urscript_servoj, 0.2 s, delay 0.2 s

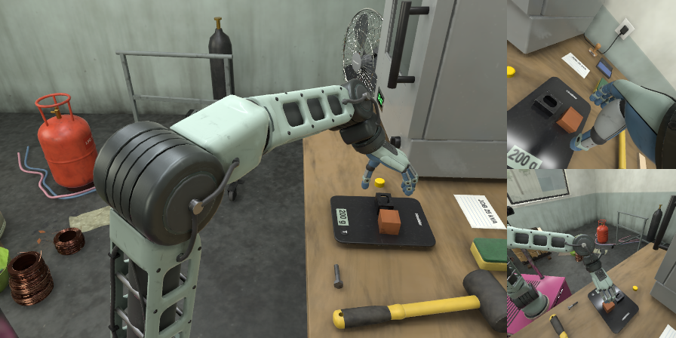R joints 37 7 45 99 -40 58 69, 837 -99 136, 0 0 -100, 70 -71 0, 68, tips 13 -2 105, 17 79 105, 4 79 105, -10 80 102, -23 79 90. Camera 210 -440 626, 52 65 -55, 77 -64 -3
servoj([0.6416, 0.1193, 0.7913, 1.7210, -0.7006, 1.0206, 1.2029])
rq_move(39)
set_thumb([0.013, -0.002, 0.105])
set_index([0.017, 0.079, 0.105])
set_middle([0.004, 0.079, 0.105])
set_ring([-0.010, 0.080, 0.102])
set_little([-0.023, 0.079, 0.090])

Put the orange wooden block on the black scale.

servoj([0.6362, 0.0772, 0.7972, 1.7416, -0.6681, 1.0323, 1.2006])
rq_move(41)
set_thumb([0.013, -0.001, 0.105])
set_index([0.017, 0.080, 0.105])
set_middle([0.003, 0.080, 0.105])
set_ring([-0.010, 0.079, 0.102])
